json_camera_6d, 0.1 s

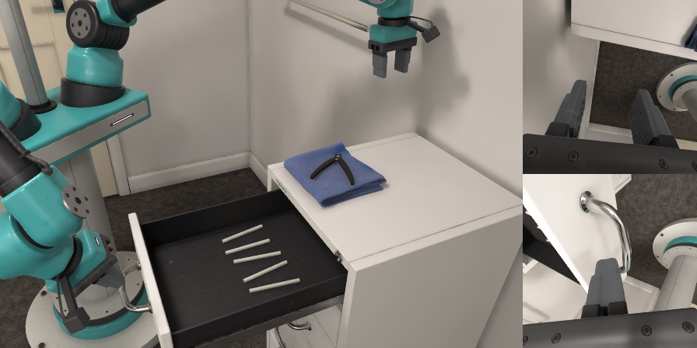R -251 173 720, 43 44 79, -75 66 4, 0. L 304 -248 993, 9 85 52, -92 27 -29, 50. Camera 624, 0 -84 -54
{"right": {"position": [-0.251, 0.173, 0.720], "rotation": [0.497, 0.613, -0.614, -0.753, 0.656, 0.045], "gripper": 0.000}, "left": {"position": [0.304, -0.248, 0.993], "rotation": [0.390, 0.449, -0.804, -0.917, 0.272, -0.293], "gripper": 0.050}}

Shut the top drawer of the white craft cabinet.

{"right": {"position": [-0.234, 0.168, 0.726], "rotation": [0.498, 0.607, -0.619, -0.753, 0.657, 0.039], "gripper": 0.000}, "left": {"position": [0.304, -0.248, 0.993], "rotation": [0.390, 0.448, -0.804, -0.917, 0.272, -0.293], "gripper": 0.050}}
